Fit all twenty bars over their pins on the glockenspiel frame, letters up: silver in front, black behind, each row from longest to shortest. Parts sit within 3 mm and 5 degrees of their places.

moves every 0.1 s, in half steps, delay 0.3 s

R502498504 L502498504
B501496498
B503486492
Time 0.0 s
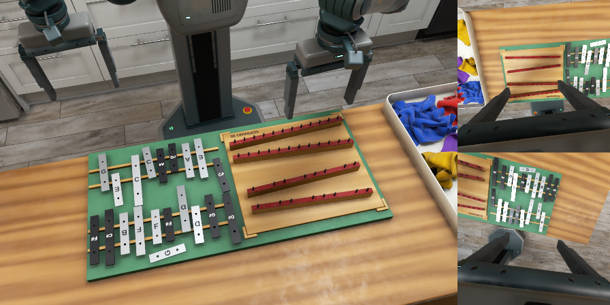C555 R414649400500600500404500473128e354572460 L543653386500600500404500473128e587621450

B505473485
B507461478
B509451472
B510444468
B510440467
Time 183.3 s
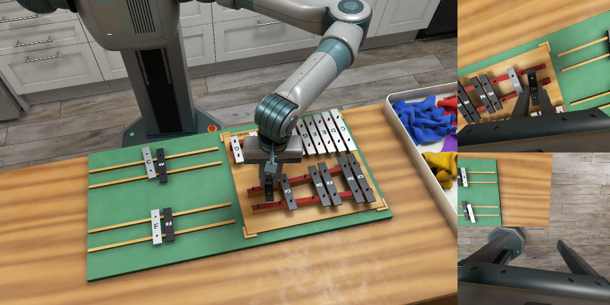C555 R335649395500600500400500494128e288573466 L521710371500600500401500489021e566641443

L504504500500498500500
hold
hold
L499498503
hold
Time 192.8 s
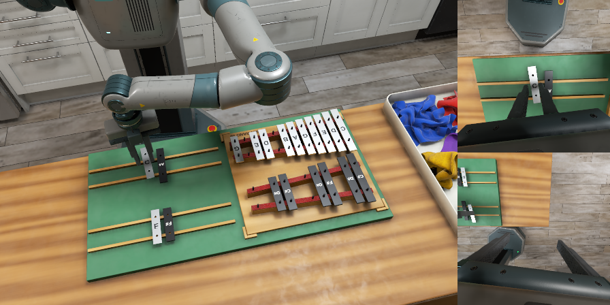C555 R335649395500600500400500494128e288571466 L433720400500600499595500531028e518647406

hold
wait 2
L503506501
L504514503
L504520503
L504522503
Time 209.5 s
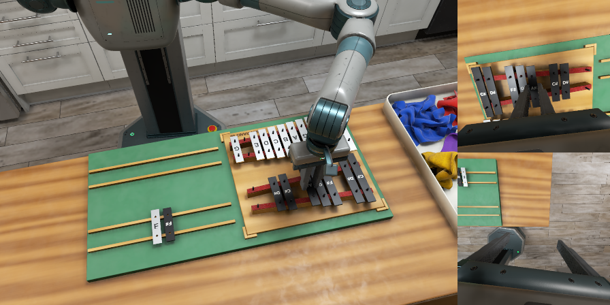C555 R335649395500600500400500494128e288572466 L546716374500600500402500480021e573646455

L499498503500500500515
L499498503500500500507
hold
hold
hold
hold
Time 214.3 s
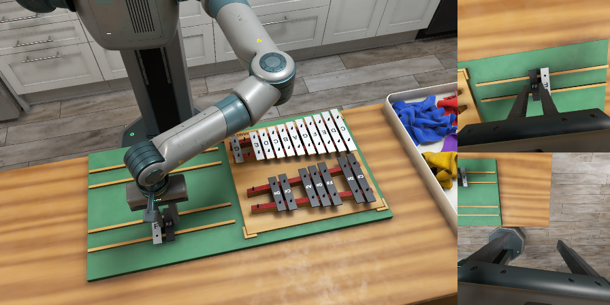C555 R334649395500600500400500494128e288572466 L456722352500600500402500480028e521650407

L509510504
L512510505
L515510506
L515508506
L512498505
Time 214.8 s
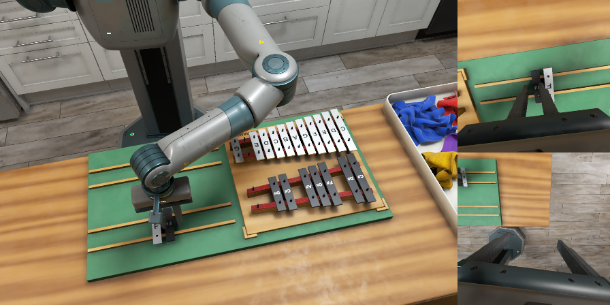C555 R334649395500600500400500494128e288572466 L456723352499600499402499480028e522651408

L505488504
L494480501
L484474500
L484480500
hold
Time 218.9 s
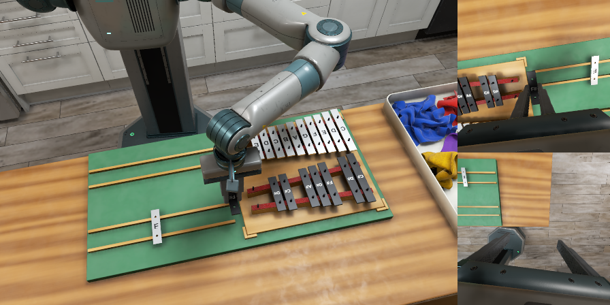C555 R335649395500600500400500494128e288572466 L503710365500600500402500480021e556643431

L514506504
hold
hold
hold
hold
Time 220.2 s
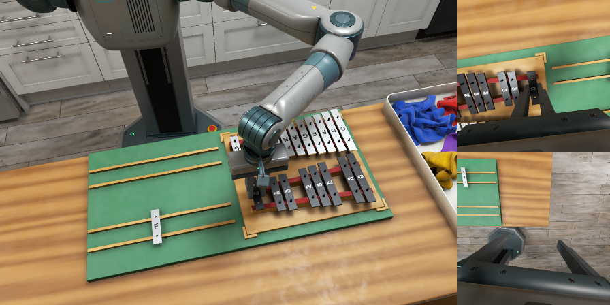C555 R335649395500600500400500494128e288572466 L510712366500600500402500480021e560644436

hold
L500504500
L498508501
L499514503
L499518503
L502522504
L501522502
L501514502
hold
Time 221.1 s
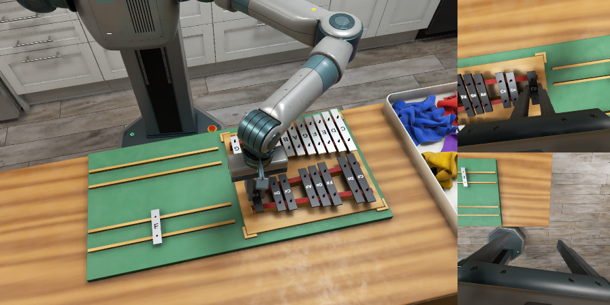C555 R335649395500600500400500494128e288572466 L510716367500600500402500480021e560646436

hold
hold
L499500503500500500514
L501500502500500500507
hold
hold
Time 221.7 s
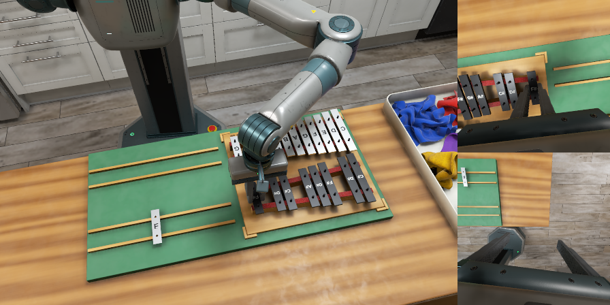C555 R335649395500600500400500494128e288572466 L510718366500600500402500480021e560647436

hold
hold
L499486503
L498476501
L493464499
L485458497500504500500
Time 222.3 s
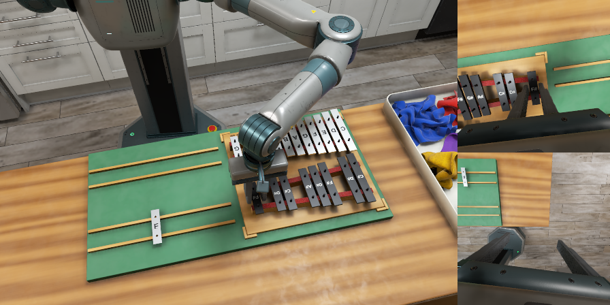C555 R335649395500600500400500494128e288572466 L510717366500600500402500480028e560647436

L465462494500520500500
L447472490500542500500e468484467
L430484488500570500500e459486458
L423492485499594498500
L421496484499608498500
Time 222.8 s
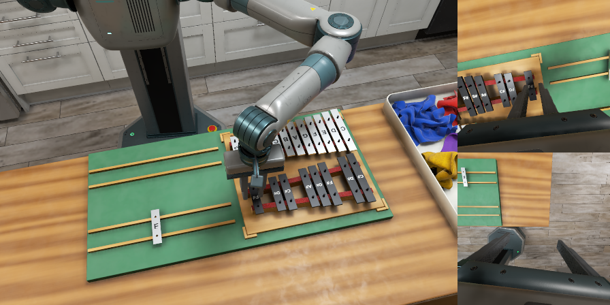C555 R335649395500600500400500494128e288572466 L505710365500600500400500491028e558644433

L421500484500614500500
L421500484500614500500
L420500482500614500500e440502453
L420498482500614500500e439500456
L418498483498616501500e438498457
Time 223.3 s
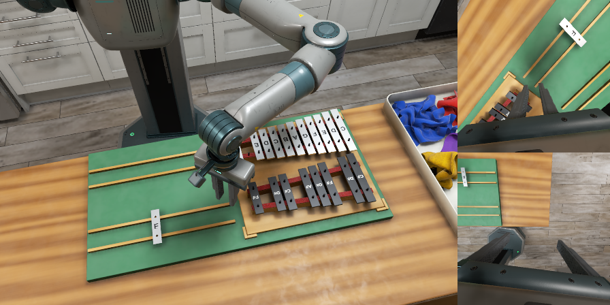C555 R335649395500600500400500494128e288572466 L488710361500600500423500564028e547643423

L418500483498616501500e437498459
L420498482498616501500
L422500483500614500500
L424502482500614500500
L424508482498614501500
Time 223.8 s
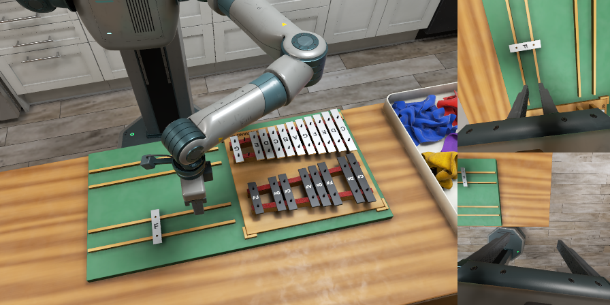C555 R335649395500600500400500494128e288572466 L470710357500600500500500600028e534643414

L423512480498616501500e431510469
L427516483498616501500e432508471
L433520486498612501500e436510475
L447526490498596501500
L462530493498574501500
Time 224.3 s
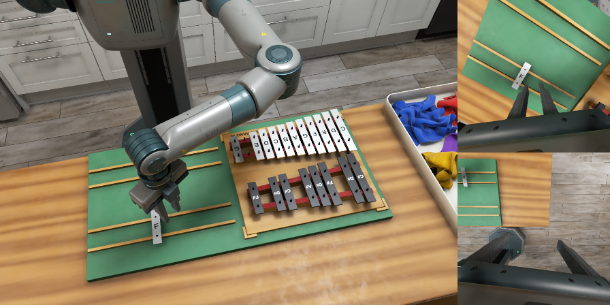C555 R334649395500600500400500494128e288572466 L452713352500600500582500557028e519644407

L479528495498544501500
L493522499
L498514501
L501506502
hold
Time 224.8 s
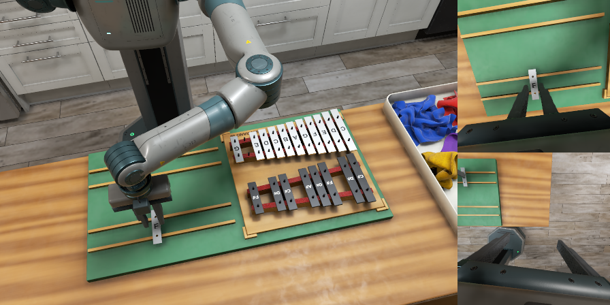C555 R334649395500600500400500494128e288572466 L445718350500600500598500519028e512648404

hold
hold
hold
hold
L504498503
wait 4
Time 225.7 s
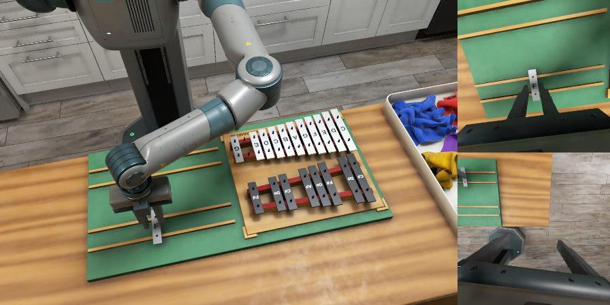C555 R334649395500600500400500494128e288572466 L445719350500600500598500519028e512648404

hold
hold
L501506502500502500500
L501516502
L504524503
L504524503
L504516503
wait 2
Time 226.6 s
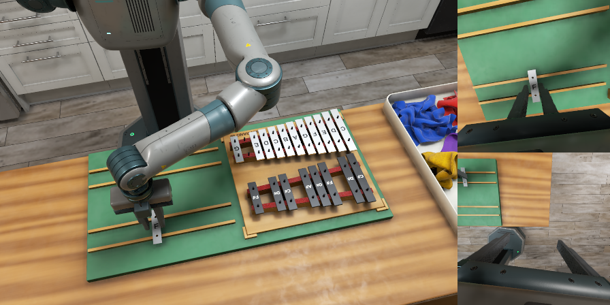C555 R334649395500600500400500494128e288572466 L445722350500600500598500518028e512651404

hold
L503498501500500500472
hold
hold
hold
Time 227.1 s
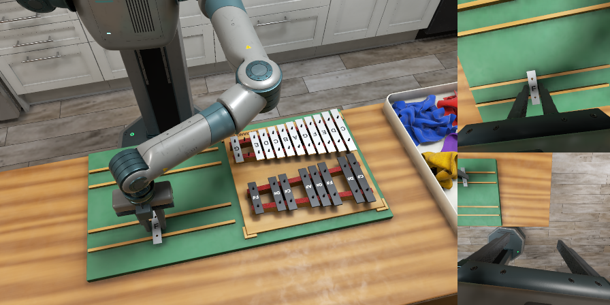C555 R334649395500600500400500494128e288572466 L446724350500600500598500518021e512651404

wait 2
L502484504
L503470505500498500500
L511450512500480500500
L524440523500458500500e530464509
L542440539500430500500
L556446553500406500500
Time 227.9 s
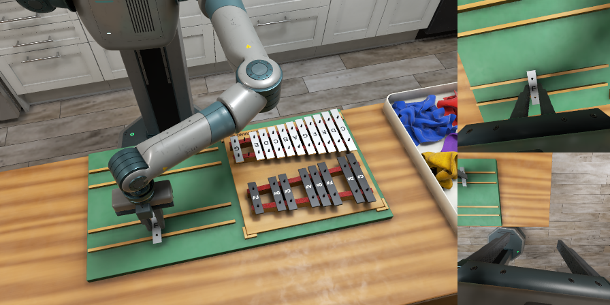C555 R334649395500600500400500494128e288572466 L446720351500600500598500521021e513649404

L568460563500392500500
L574472569501386502500e583486539
L576486572503384501500e583490544
L577492574503384501500
L576498572503384501500
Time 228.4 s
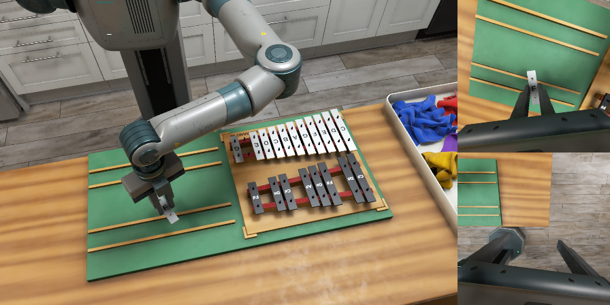C555 R335649395500600500400500494128e288572466 L456710360500600499569501572021e528643411

L575498571503386501500
L573500572503386501500
L573500572503384501500e574500560
L574498573502384499500e570498562
L575496575502384499500e571496568
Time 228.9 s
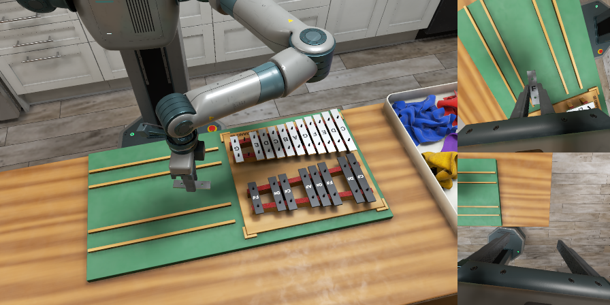C555 R335649395500600500400500494128e288572466 L474709377500600499481501598021e546643423

L575496575500384500500e570496574
L575498575501384502500
L572500574501384502500
L571500573503388501500
L563504566503404501500
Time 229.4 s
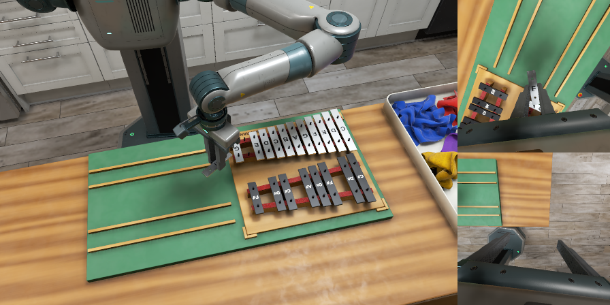C555 R335649395500600500400500494128e288573466 L489709391500600499416501555021e562642439

L556508556503426501500
L540514540502456499500
L528516526
L514512513
hold
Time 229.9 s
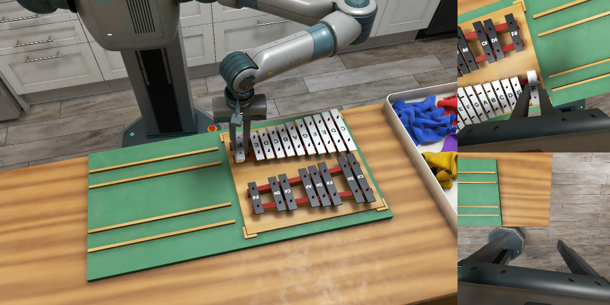C555 R335649395500600500400500494128e288573466 L503710405500600499401500485021e573644455

L501500502
hold
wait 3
L498498501
hold
hold
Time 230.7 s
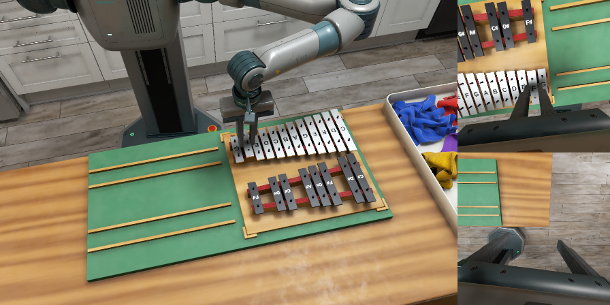C555 R335649395500600500400500494128e288573466 L505712407500600500402500481021e574645457

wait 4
L501504502498498501500
L501508502
L501512502e500500500
L501512502
L501516502
L501518502
L501512502
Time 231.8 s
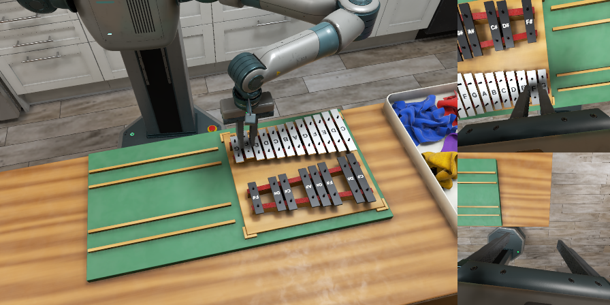C555 R335649395500600500400500494128e288572466 L505714407500600499402500480021e575645457

hold
L499500503
hold
hold
L499498503500500500524
hold
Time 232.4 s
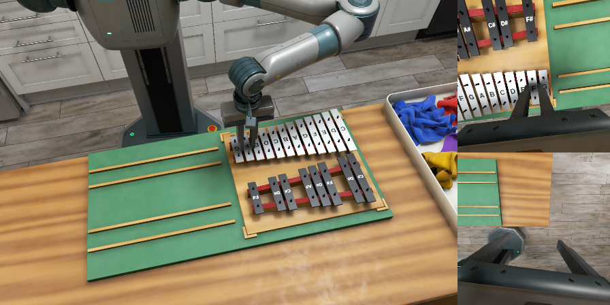C555 R335649395500600500400500494128e288572466 L506716407500600499402500480021e575646457

hold
hold
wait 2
L501480502
L499456503
L494424501
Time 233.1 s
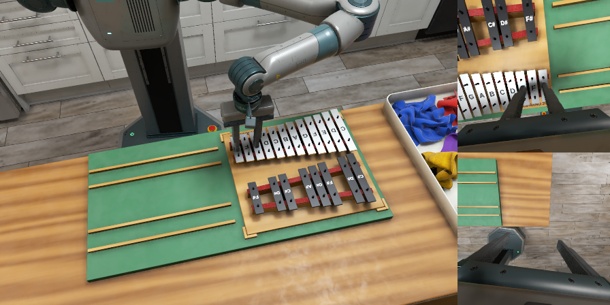C555 R335649395500600500400500494128e288572466 L506716407500600499402500480045e575646457

L488402500
L476390497
L462388493e474442462
L448396492e462442448
L438410491
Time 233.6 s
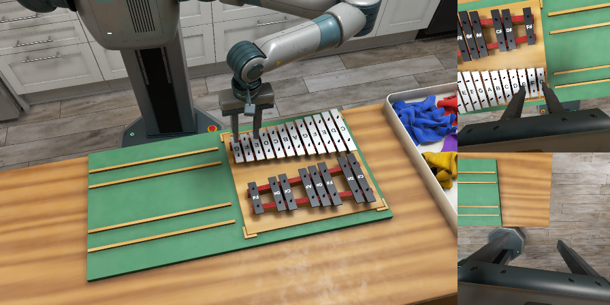C555 R335649395500600500400500494128e288572466 L503698407500600499402500480045e574640456

L442434493
L453454494
L473474496
hold
hold
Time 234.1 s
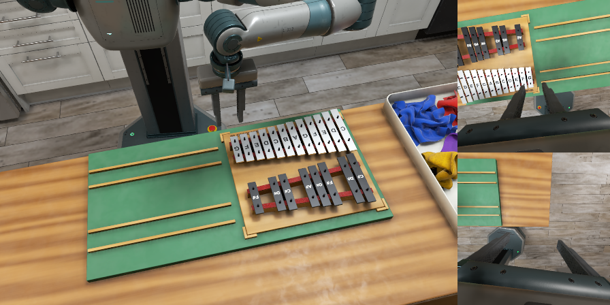C555 R335649395500600500400500494128e288572466 L491682405500600499402500480045e566629445

hold
hold
hold
hold
hold
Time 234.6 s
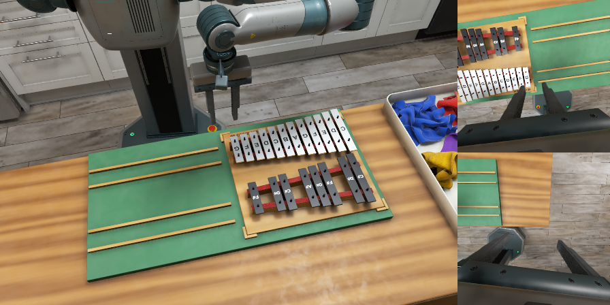C555 R335649395500600500400500494128e288572466 L491682404500600499402500480045e565628444

hold
hold
hold
hold
hold
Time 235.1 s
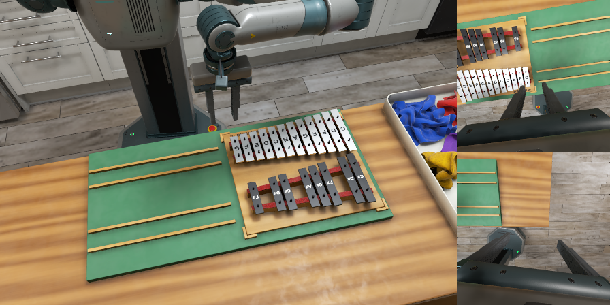C555 R335649395500600500400500494128e288572466 L491682404500600499402500480045e565628444

done
